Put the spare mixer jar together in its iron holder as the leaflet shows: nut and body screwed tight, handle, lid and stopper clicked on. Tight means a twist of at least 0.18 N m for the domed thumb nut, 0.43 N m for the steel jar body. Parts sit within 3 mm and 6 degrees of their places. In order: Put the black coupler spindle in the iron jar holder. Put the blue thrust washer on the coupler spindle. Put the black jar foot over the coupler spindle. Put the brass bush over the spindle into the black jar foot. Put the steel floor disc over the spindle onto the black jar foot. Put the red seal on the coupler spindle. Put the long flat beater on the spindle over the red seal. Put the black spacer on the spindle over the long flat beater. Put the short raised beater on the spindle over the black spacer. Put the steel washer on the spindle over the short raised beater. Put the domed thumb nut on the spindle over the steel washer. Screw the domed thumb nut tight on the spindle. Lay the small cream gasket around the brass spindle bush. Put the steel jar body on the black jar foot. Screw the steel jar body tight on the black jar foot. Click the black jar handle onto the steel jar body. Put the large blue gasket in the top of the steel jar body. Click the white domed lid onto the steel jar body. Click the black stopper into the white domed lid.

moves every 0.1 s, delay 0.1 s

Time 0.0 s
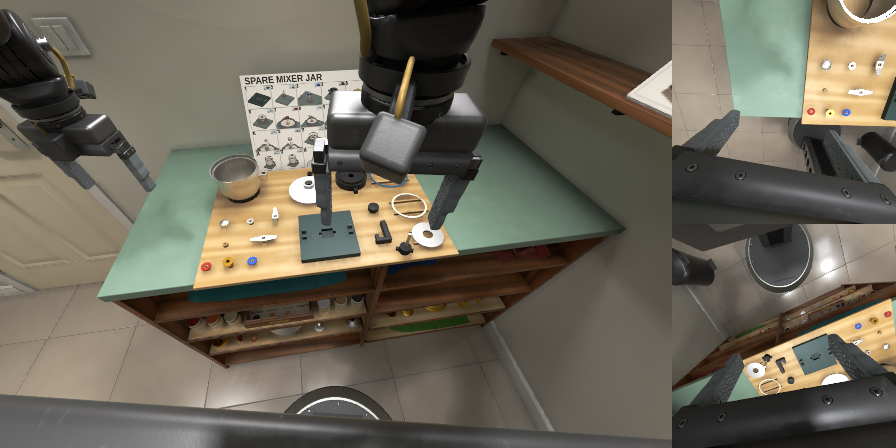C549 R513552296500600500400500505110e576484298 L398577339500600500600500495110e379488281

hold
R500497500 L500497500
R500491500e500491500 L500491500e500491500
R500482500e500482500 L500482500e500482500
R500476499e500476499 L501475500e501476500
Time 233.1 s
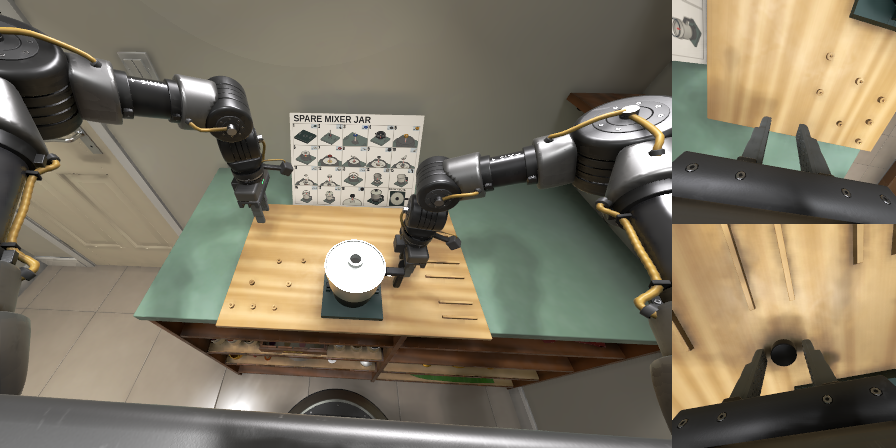C549 R548649339500600500495500400040e596545322 L452622363500600500496500400034e409526326

hold
hold
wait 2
R500488499
R499475499
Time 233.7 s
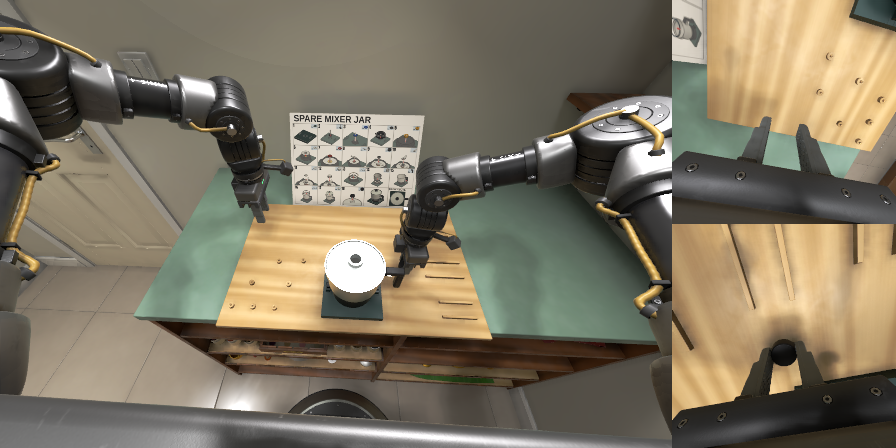C549 R548649339500600500495500400030e596545322 L452622363500600500496500400034e409526326

R496462498
R491454495
R482447492e492461495
R474446488e484459495
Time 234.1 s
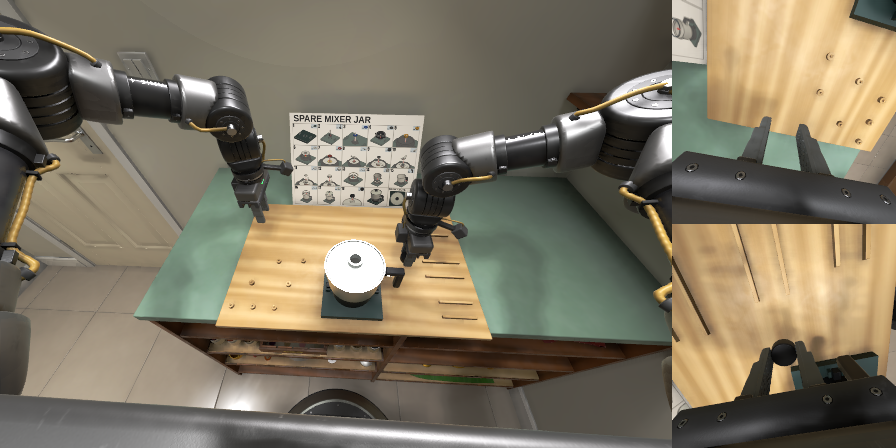C549 R546635338500600500495500400030e596535321 L452622363500600500496500400034e409526326

R466449485e477462496
R461452483e472465496
R456457480
R455463479
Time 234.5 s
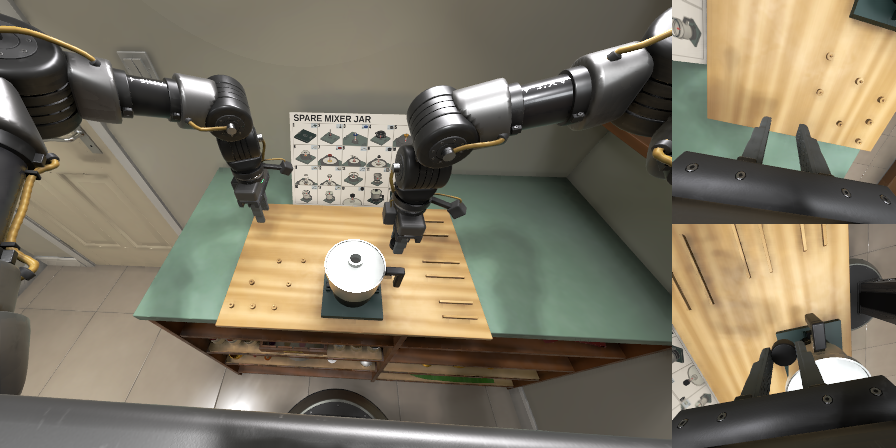C549 R534613332500600500495500400030e588519319 L452621363500600500496500400034e409526326

R457474480
R461484482
R471497487
R483505492
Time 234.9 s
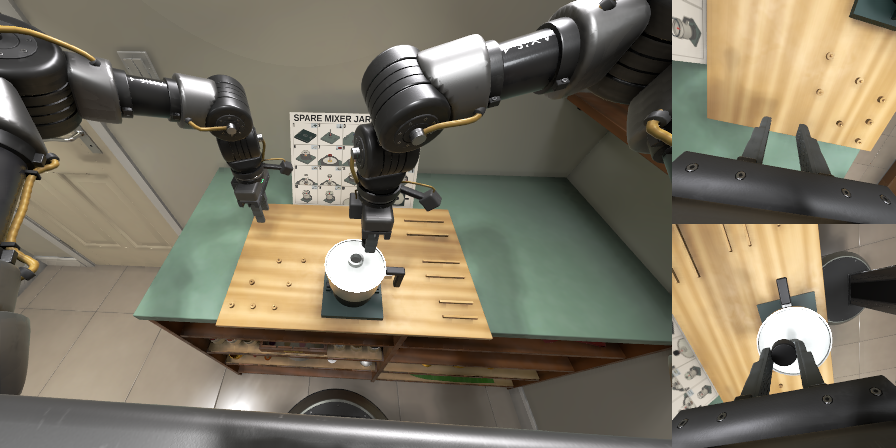C549 R514601324501600500496500400030e571511318 L452621363500600500496500400034e409526327

R492507496
R498503499
hold
hold
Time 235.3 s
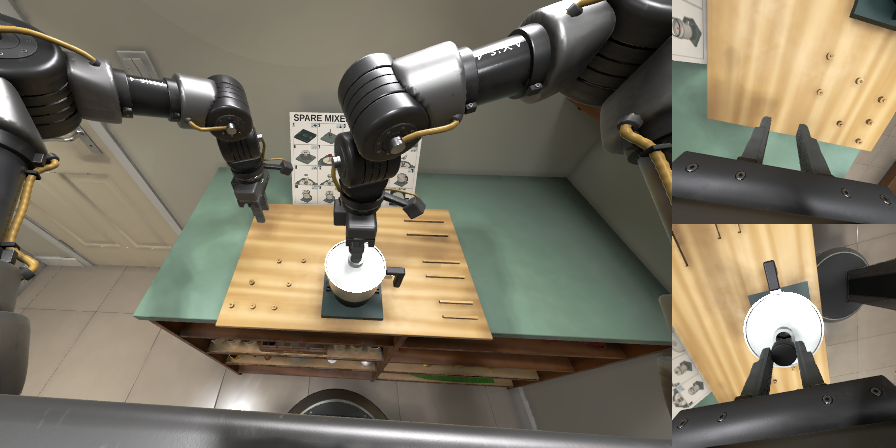C549 R511603322500600500495500400030e568512319 L452621362500600500496500400034e409526326

hold
R500507500
R500514500
R500515500
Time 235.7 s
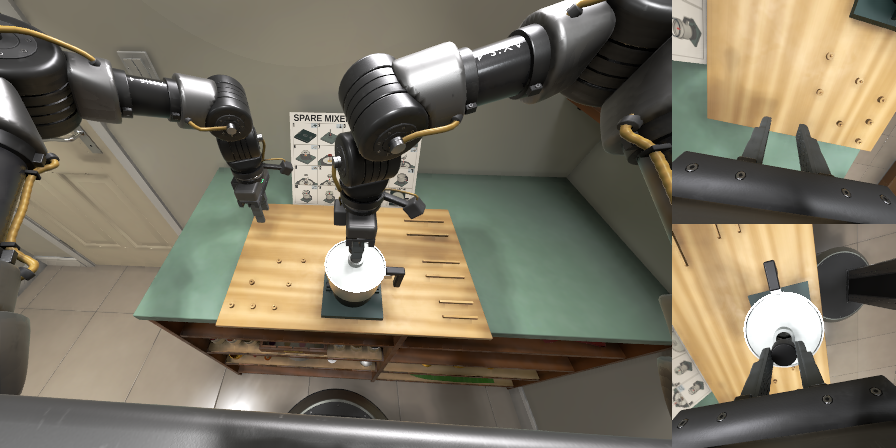C549 R511604322500600500495500400030e569513319 L452621363500600500496500400034e409526327

R500511500e498504502
R500507500
R500505499
R500504499
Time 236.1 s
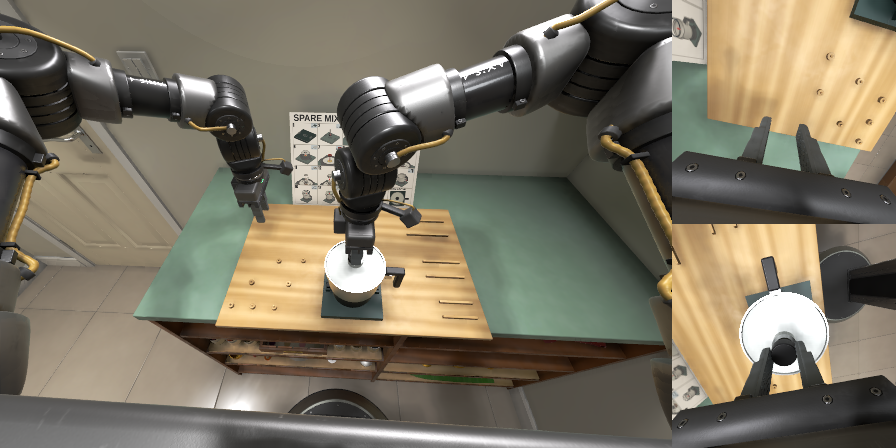C549 R511609322500600500496500400030e567516320 L452621362500600500496500400034e409526326

R501504500
R500504500
hold
hold
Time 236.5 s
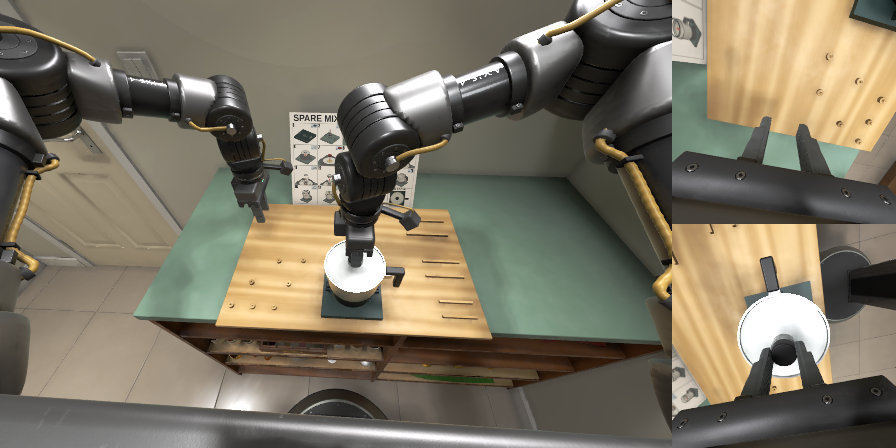C549 R511611322500600500496500400030e567517321 L452621363500600500496500400034e409526326

hold
R500501500
R500503500
R500504500
R500504500
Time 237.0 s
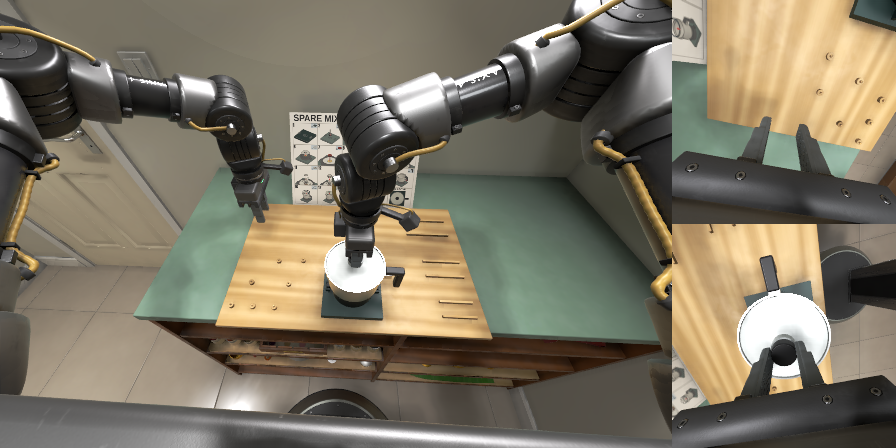C549 R511611322500600500496500400030e567517321 L452621363500600500496500400034e409526327

hold
hold
hold
R499501500
R499499500
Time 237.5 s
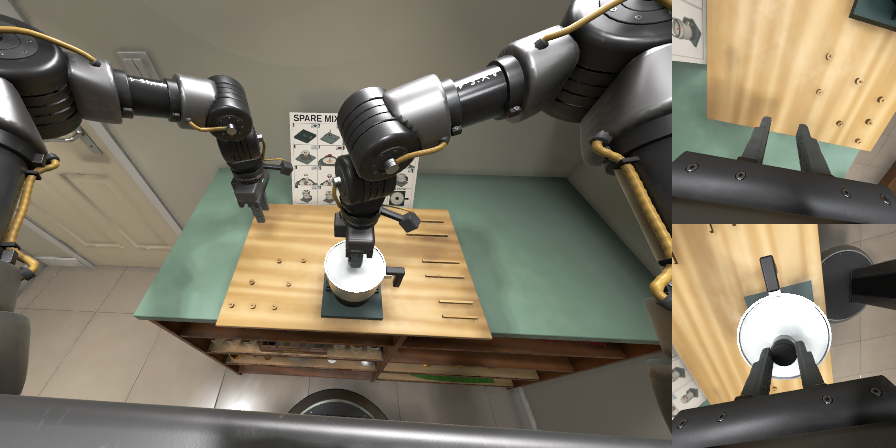C549 R511612322500600500496500400030e567518321 L452621363500600500496500400034e409526327

hold
hold
hold
R500500499
R500502499
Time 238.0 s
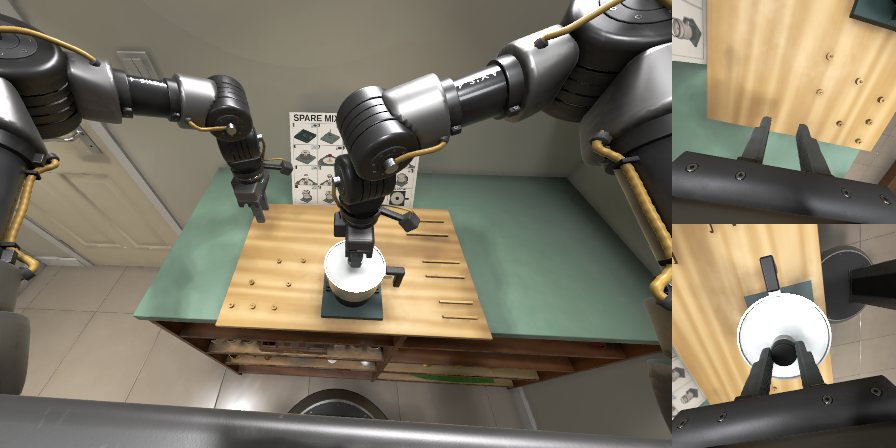C549 R511611322500600500495500400030e567517321 L452621363500600500496500400034e409526326

hold
R500502500499500500514
hold
hold
R500501500
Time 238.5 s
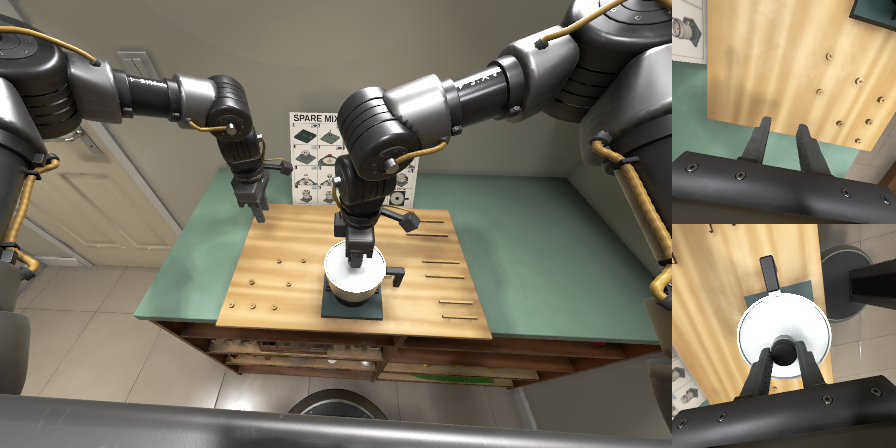C549 R511612322500600500495500400038e567518321 L452621363500600500496500400034e409526327

R500498500500500500540
R501488499500500500540
R503477500500500500532
R510466502
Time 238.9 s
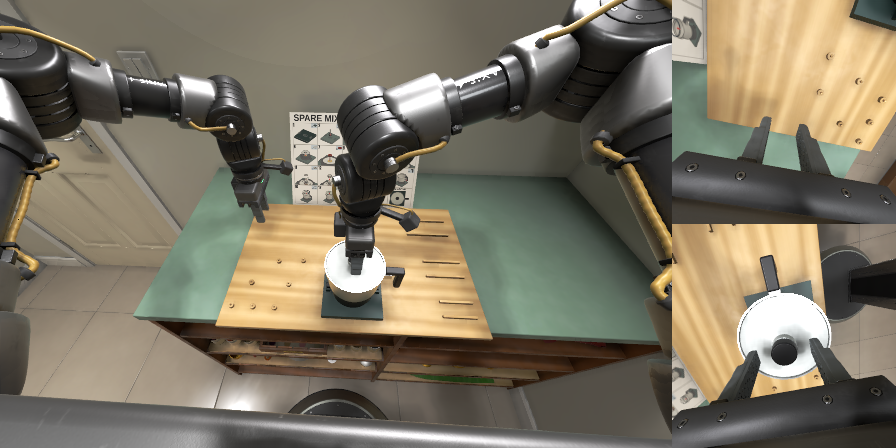C549 R511610322500600500495500400072e568517320 L452622362500600500496500400034e409526326

R520459503
R533456506e535469481
R543458508e541465474
R549463509e542466470
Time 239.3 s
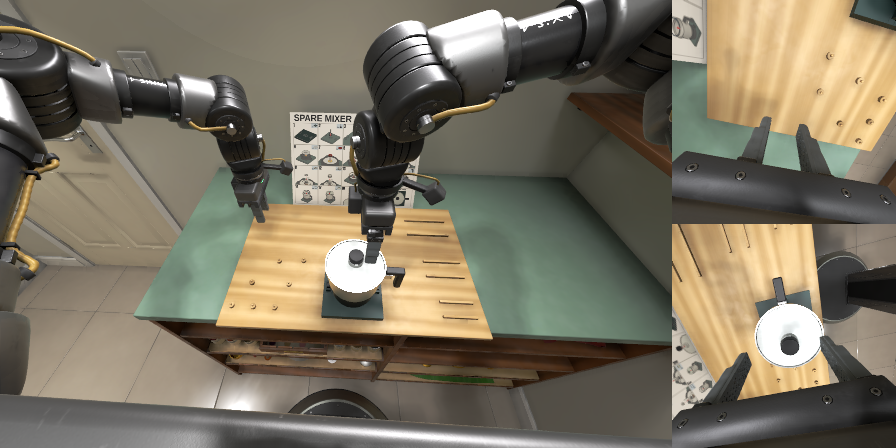C549 R519594324500600500495500400090e578506315 L452622362500600500496500400034e409526326

R550468509e543475471
R546475509e539485476
R541482508
R532491506
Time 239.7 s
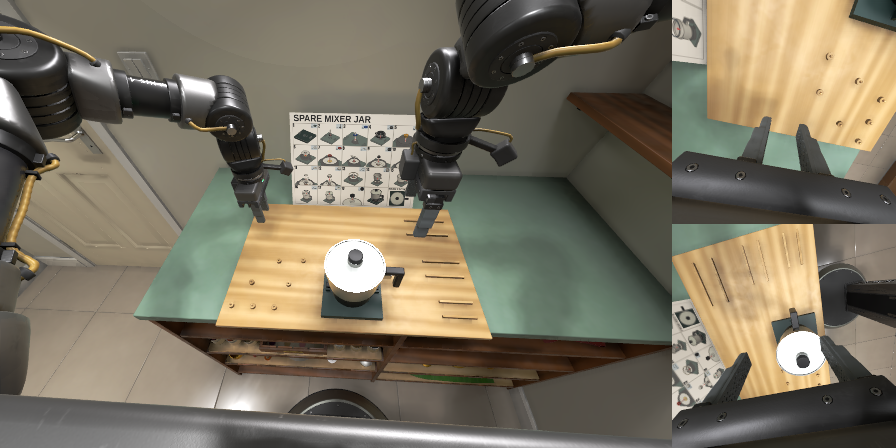C549 R541580328500600500496500400090e598495302 L452622363500600500496500400034e409526327

R521498504
R511501502
hold
hold
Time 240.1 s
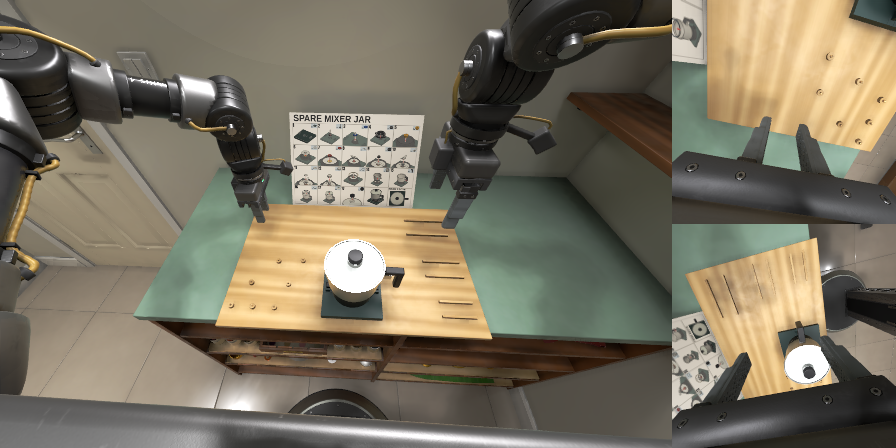C549 R549579329500600500496500400090e602496300 L452622363500600500496500400034e409526326

hold
R500500500
hold
hold
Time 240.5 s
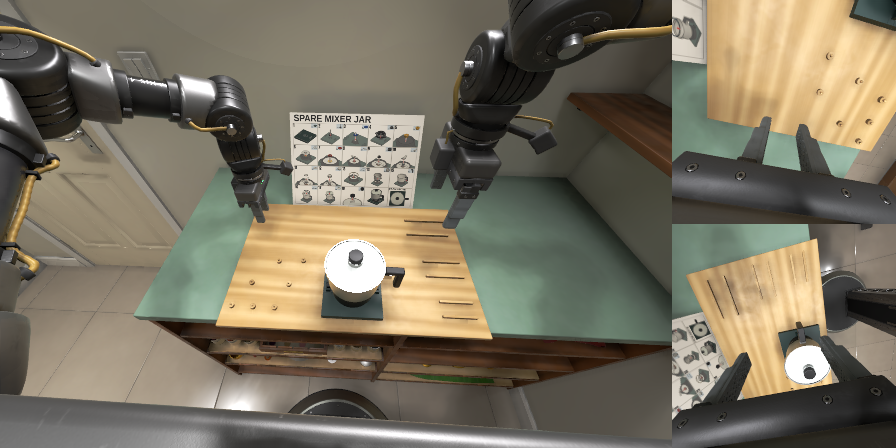C549 R549579329500600500495500400090e602496300 L452622363500600500496500400034e409526326

hold
hold
hold
hold
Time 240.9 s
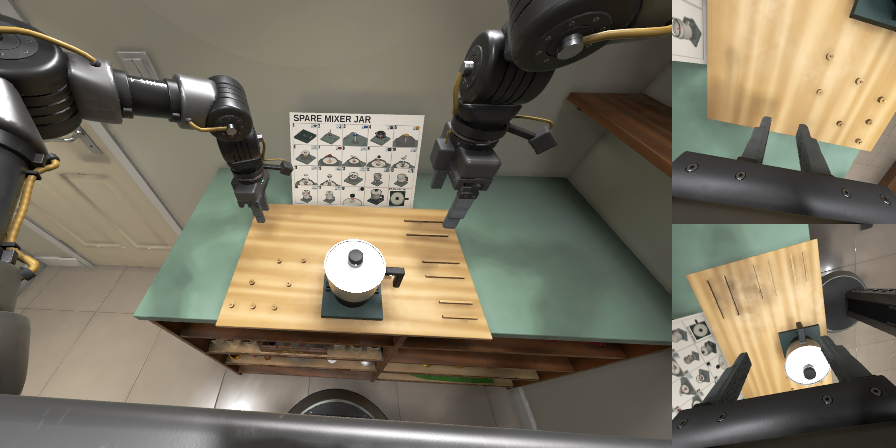C549 R549579329500600500495500400090e602496300 L452622363500600500496500400034e409526326

hold
hold
hold
hold
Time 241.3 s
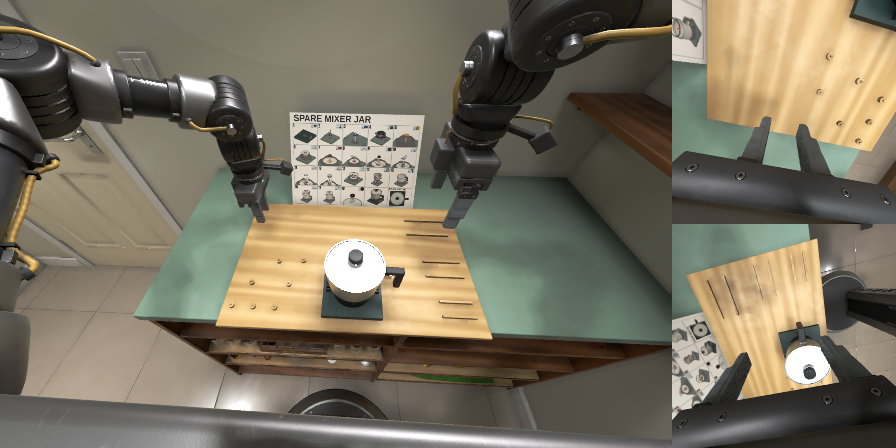C549 R549579329500600500495500400090e602496300 L452622363500600500496500400034e409526326

done
